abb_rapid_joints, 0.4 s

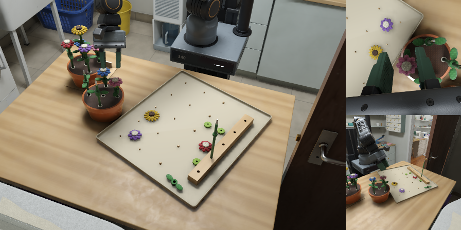R joints 22 26 82 29 51 121, 620 -145 230, 50 21 -84, 39 -92 0, 35. Torso joints 509. Base. Camera 1383 331 898, -66 -23 -71, -34 94 2
MoveAbsJ [21.6,26.0,82.2,29.3,50.8,121.1], vmax, fine, tool0;
g_MoveTo 35.2;
Set_torso [509.3];
Set_base [0.0,0.0,0.0];

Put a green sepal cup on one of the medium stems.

MoveAbsJ [13.8,20.9,98.0,39.9,39.6,110.5], vmax, fine, tool0;
g_MoveTo 39.2;
